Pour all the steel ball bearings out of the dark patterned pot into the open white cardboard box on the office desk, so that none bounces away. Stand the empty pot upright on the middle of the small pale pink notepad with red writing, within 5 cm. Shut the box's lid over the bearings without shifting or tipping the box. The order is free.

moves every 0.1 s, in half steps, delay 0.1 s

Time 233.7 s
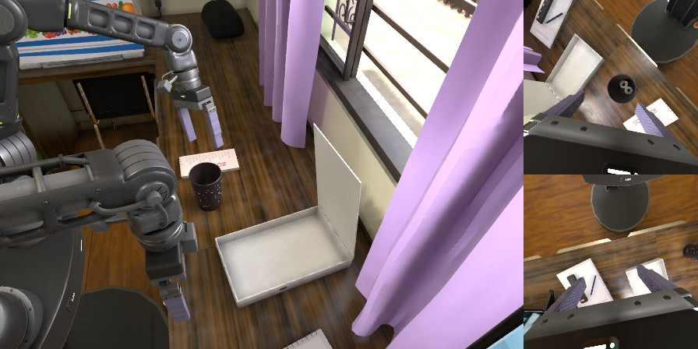C546 R466642321500600500477500597110e394564279 L464658432520593469427536558110e377567421

L483524511477472500500
L485526512477472500500
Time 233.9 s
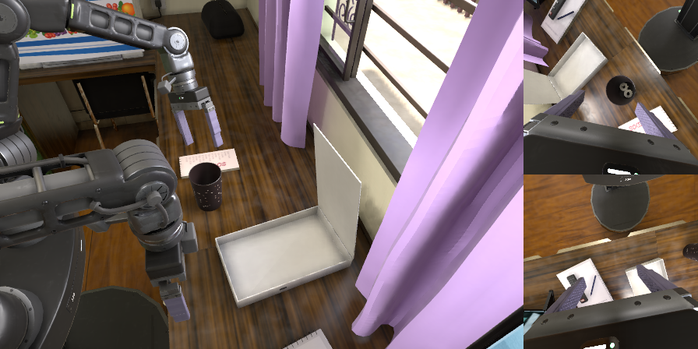C546 R466642321500600500477500597110e394564279 L462661434524590463421540547110e376567423

L484524513476472502500
L483524513475472504500
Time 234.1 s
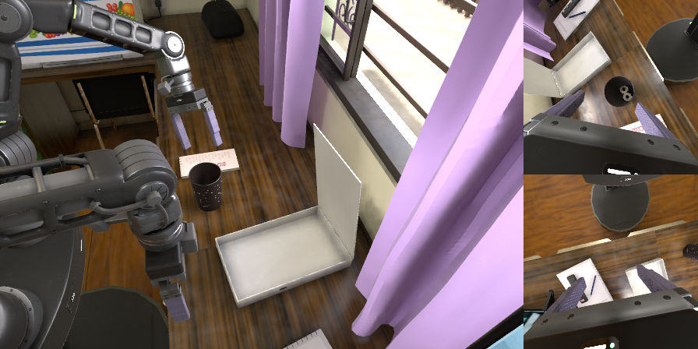C546 R466642321500600500477500597110e394564279 L461664435528586458417543534110e376568424

L483524513475474506500
L483524513475474506500
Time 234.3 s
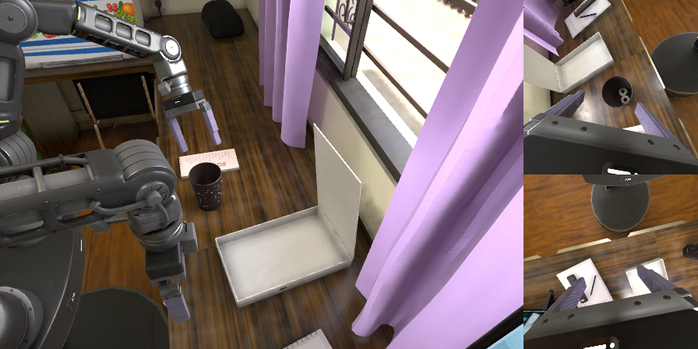C546 R466642321500600500477500597110e394564279 L459666437531583453413544521110e377569426

L484524513475476506500
L483524513473476505500
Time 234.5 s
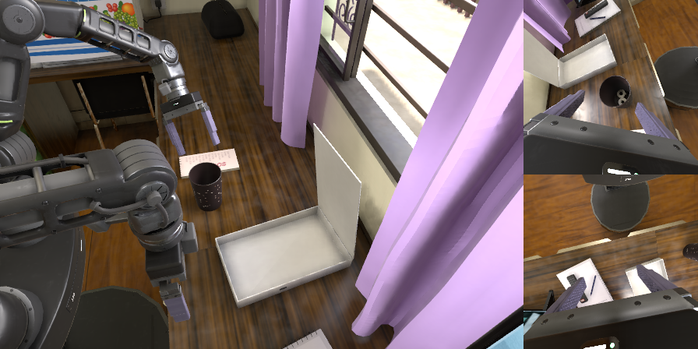C546 R467642321500600500477500597110e394564279 L457669438534579448410544508110e378570428

L484524513472476507500
L484524513473478509500
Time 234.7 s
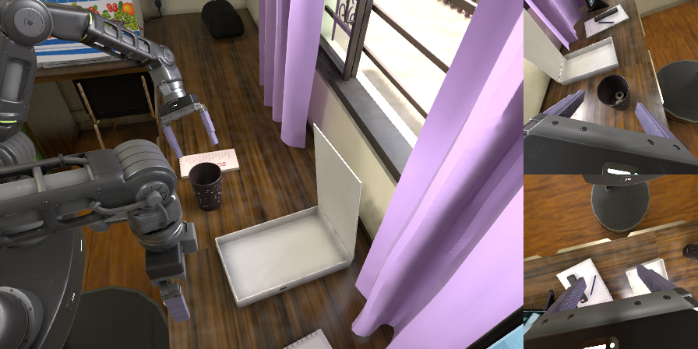C546 R466642321500600500477500597110e394564279 L456672440537573443409542495110e380572430

L484524513473478509500
L483524513471478509500
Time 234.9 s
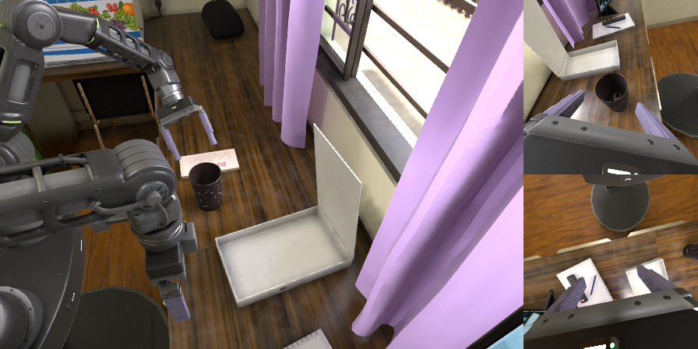C546 R466642321500600500477500597110e394564279 L454675441539569439409537483110e383574433

L483524513471480509500e517532534
L485526512471482510500e507536543
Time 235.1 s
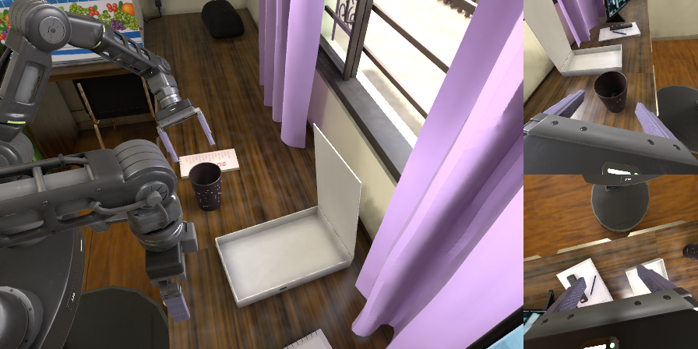C546 R466642321500600500477500597110e394564279 L452678443542563435409531472110e385577436

L486530508471482510500e502540548
L487534506471482510500e499542549
